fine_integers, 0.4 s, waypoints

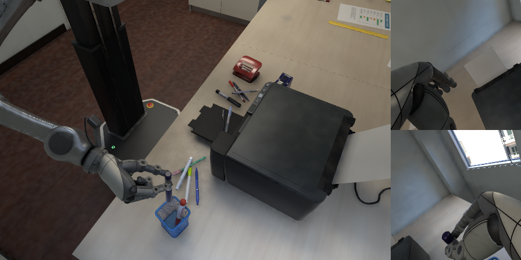R 577 -520 270, 64 64 -43, 71 -71 0, 3, tips 16 37 134, 17 65 135, 7 47 72, -11 45 64. L 674 -23 564, 0 0 -100, -100 0 0, 104, tips 9 10 133, 25 -112 135, 6 -113 135, -11 -113 131. Camera 777 -737 829, -29 54 -79, 88 48 0
57739,-51985,27019,-21751,-8977,-13772,301,1632,3704,13415,1690,6527,13528,666,4724,7203,-1112,4509,6375,67394,-2320,56417,22211,-22216,-40,10370,877,990,13309,2492,-11246,13485,649,-11256,13531,-1139,-11314,13133

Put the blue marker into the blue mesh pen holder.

57381,-52853,21874,-21745,-8996,-13757,0,1743,4160,13300,1763,5984,13369,658,4740,7248,-1112,4506,6350,67397,-2342,56412,22213,-22214,-20,10370,877,990,13309,2492,-11246,13485,649,-11256,13531,-1139,-11314,13133
